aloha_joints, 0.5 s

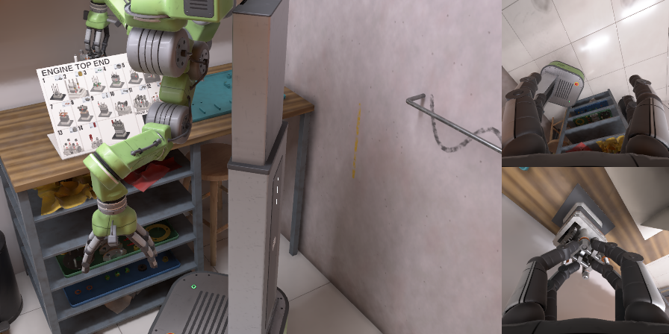R joints 28 33 35 53 66 -147 -60, 601 -452 1032, 17 1 -98, -7 100 0, 19, tips 19 -17 147, 18 18 147, -18 17 147, -18 -17 147. L joints 87 -62 94 75 129 136 -117, 96 468 924, 0 0 -100, 93 37 0, 126, tips 18 74 147, 18 -74 147, -18 -74 147, -18 74 147. Torso joints 737. Base. Camera -389 1312 1782, 18 -82 -54, -97 -23 2
[1.521, -1.089, 1.638, 1.317, 2.249, 2.381, -2.035, 1.00, 0.018, 0.074, 0.147, 0.018, -0.074, 0.147, -0.018, -0.074, 0.147, -0.018, 0.074, 0.147, 0.495, 0.577, 0.612, 0.926, 1.144, -2.574, -1.049, 0.15, 0.019, -0.017, 0.147, 0.018, 0.018, 0.147, -0.018, 0.017, 0.147, -0.018, -0.017, 0.147, 0.737, 0.000, 0.000, 0.000]

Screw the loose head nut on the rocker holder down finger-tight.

[1.521, -1.089, 1.638, 1.318, 2.249, 2.380, -2.035, 1.00, 0.018, 0.074, 0.147, 0.018, -0.074, 0.147, -0.018, -0.074, 0.147, -0.018, 0.074, 0.147, 0.517, 0.701, 0.528, 0.815, 1.469, -2.839, -1.883, 0.15, 0.019, -0.017, 0.147, 0.018, 0.018, 0.147, -0.018, 0.017, 0.147, -0.018, -0.017, 0.147, 0.737, 0.000, 0.000, 0.000]
